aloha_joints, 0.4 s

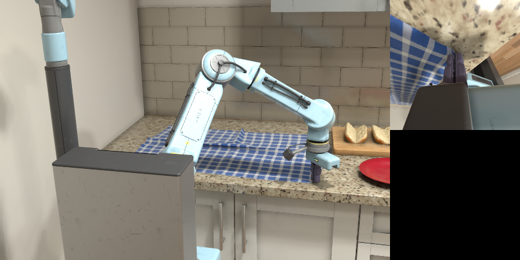R joints 7 41 -57 103 21 70 -52, 416 -348 931, 1 1 -100, -74 -67 -1, 1. Torso joints 459. Base. Camera -973 -385 1541, 91 27 -32, 27 -96 -3
[0.117, 0.717, -1.002, 1.789, 0.373, 1.228, -0.900, 0.02, 0.459, 0.000, 0.000, 0.000]

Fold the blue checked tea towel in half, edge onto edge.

[0.081, 0.686, -1.046, 1.770, 0.321, 1.290, -0.892, 0.00, 0.460, 0.000, 0.000, 0.000]
